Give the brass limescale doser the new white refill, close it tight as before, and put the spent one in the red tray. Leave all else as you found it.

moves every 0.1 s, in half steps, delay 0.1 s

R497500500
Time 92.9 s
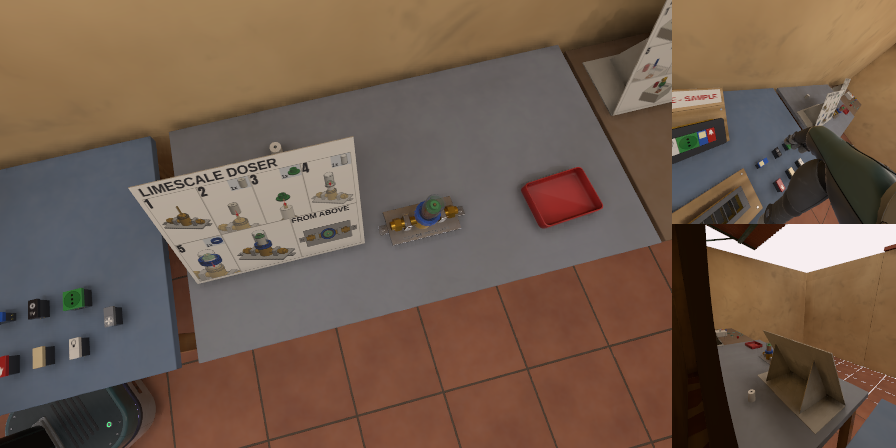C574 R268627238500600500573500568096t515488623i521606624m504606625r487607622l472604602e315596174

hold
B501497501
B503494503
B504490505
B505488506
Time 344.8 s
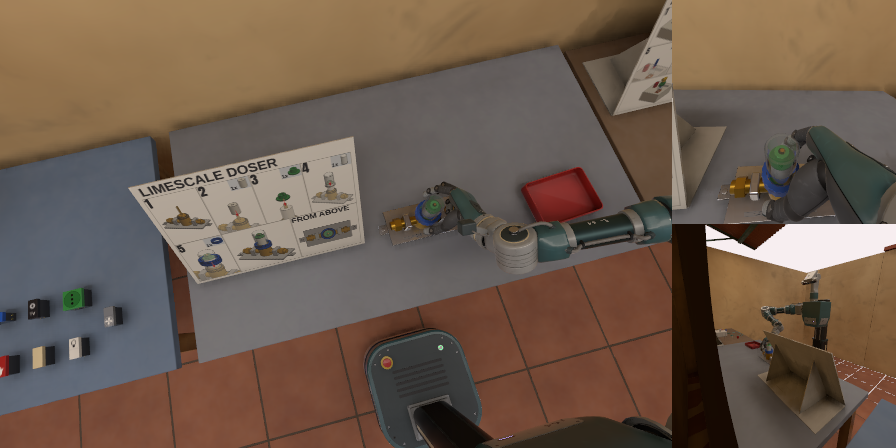C574 R551689309446584503505500600074t515502624i524591626m506591625r490540566l478539559e654621285

R500498502500462500500
R500498502500462500500
R500498502500462500500
R498498502500462500500
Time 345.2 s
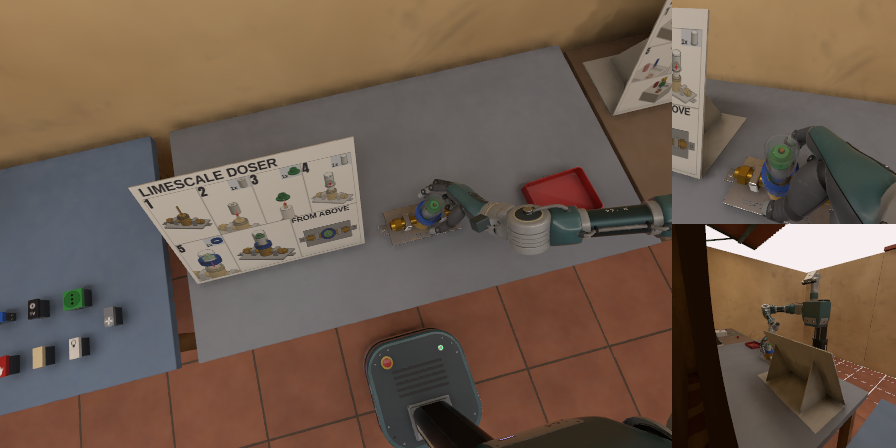C574 R552689310447584489481500598074t515502624i524591626m506591625r490540566l478539559e658618283

R496500499500462500500e493460503
R496500499500462500500
R496500501500462500500
R496498501500462500500
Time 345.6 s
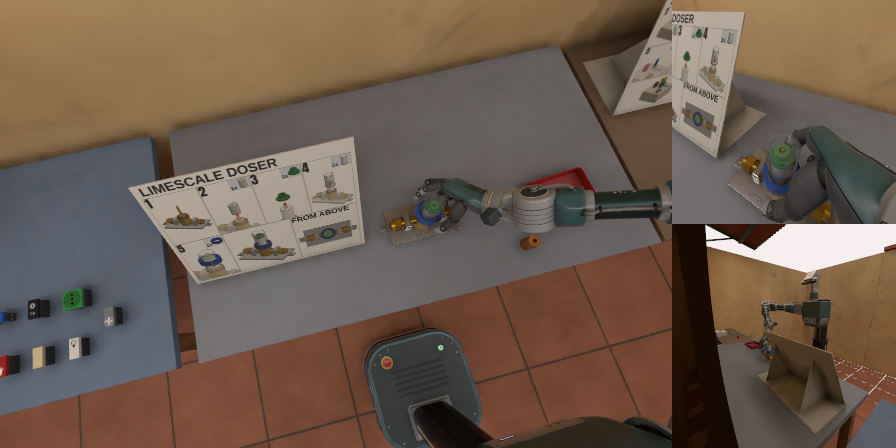C574 R551690310452584473452500587074t515502624i524591626m506591625r490540566l478539559e655607284

R498498502500462500500
R497498504502464502500e435438514
R495498503500464500500e448466512
R496500499500462498500
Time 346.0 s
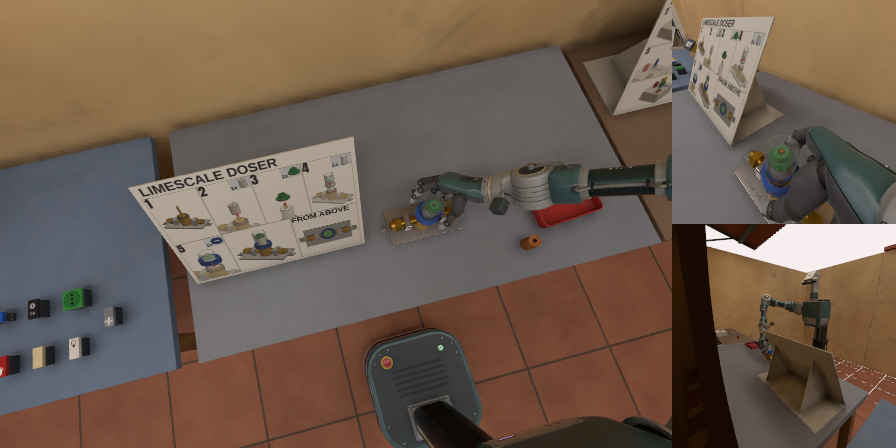C574 R551689310459584464433499574074t515502624i524591626m506591625r490540566l478539559e645596287

R498500498500460498500e466498511
R496500499500462500500
R496500499498462500500e470514511
R496498499500462500500e476524512
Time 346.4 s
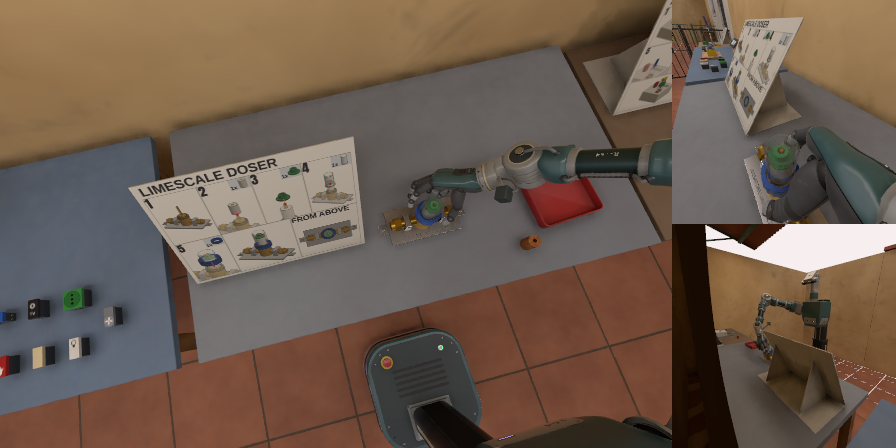C574 R551689310471584454415500552074t515502624i524591626m506591625r490540566l478539559e637594289

R496498499500462500500e480528511
R496498497500462500500e480532511
R494500497500462500500
R494500497500462500500e472536512
